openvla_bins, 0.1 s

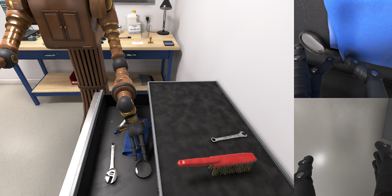R -697 97 590, -2 77 63, 100 -2 6, 126, tips 0 -75 145, 23 74 147, 0 74 147, -23 74 147. L -20 236 761, 34 88 33, 13 -39 91, 1, tips 0 11 143, 23 -86 142, 0 -7 143, -23 -86 142. Camera 708, 2 -77 -63

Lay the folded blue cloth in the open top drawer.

129 128 128 128 128 128 255 128 128 128 128 128 128 128 128 128 128 128 128 127 126 125 128 128 130 0 128 128 128 128 128 128 128 128 128 128 128 128
